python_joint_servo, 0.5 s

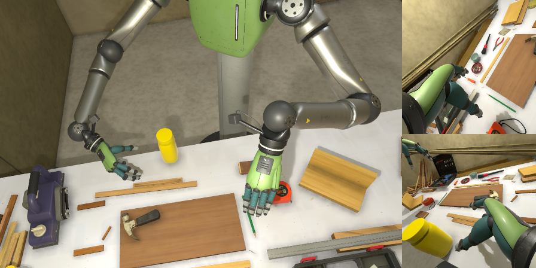R joints 50 28 -58 53 123 -66 -26, 573 -93 103, -54 62 -57, 75 66 1, 96, tips 15 -12 123, 24 104 125, 6 106 126, -10 40 66, -21 39 59. L joints 36 54 -24 114 43 -89 41, 543 338 266, 0 0 -100, -99 -16 0, 96, tips 15 12 123, 21 -106 124, 4 -106 125, -13 -107 122, -28 -104 102. Camera 879 439 1019, -46 -35 -82, -51 86 -7
right.servo_j([0.868, 0.497, -1.011, 0.932, 2.141, -1.159, -0.453])
right.gripper.move(0.096)
right.move_thumb(0.015, -0.012, 0.123)
right.move_index(0.024, 0.104, 0.125)
right.move_middle(0.006, 0.106, 0.126)
right.move_ring(-0.010, 0.040, 0.066)
right.move_little(-0.021, 0.039, 0.059)
left.servo_j([0.629, 0.940, -0.411, 1.993, 0.749, -1.561, 0.711])
left.gripper.move(0.096)
left.move_thumb(0.015, 0.012, 0.123)
left.move_index(0.021, -0.106, 0.124)
left.move_middle(0.004, -0.106, 0.125)
left.move_ring(-0.013, -0.107, 0.122)
left.move_little(-0.028, -0.104, 0.102)

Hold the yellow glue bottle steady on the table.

right.servo_j([0.703, 0.515, -0.896, 0.889, 2.337, -1.310, -0.470])
right.move_index(0.024, 0.106, 0.125)
right.move_ring(-0.010, 0.040, 0.065)
